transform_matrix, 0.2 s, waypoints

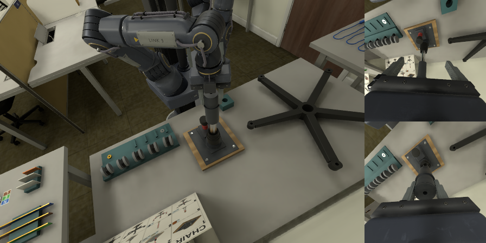R 445 -186 1009, 0 0 -100, 66 75 0, 45. L 282 -69 1014, 43 -29 -85, 55 83 0, 110. Base. Camera 737 -421 1426, -56 22 -80, 57 80 -18
right matrix: -0.747 0.664 -0.001 0.445 0.664 0.747 0.002 -0.186 0.003 0.001 -1.000 1.009; gripper: 0.045
left matrix: -0.710 0.554 0.435 0.282 0.470 0.832 -0.294 -0.069 -0.525 -0.005 -0.851 1.014; gripper: 0.110
base: 0.000 0.000 0.000

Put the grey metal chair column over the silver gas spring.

right matrix: -0.747 0.665 -0.001 0.445 0.665 0.747 0.003 -0.186 0.003 0.001 -1.000 1.005; gripper: 0.040
left matrix: -0.710 0.554 0.435 0.282 0.470 0.832 -0.294 -0.069 -0.524 -0.004 -0.851 1.014; gripper: 0.109
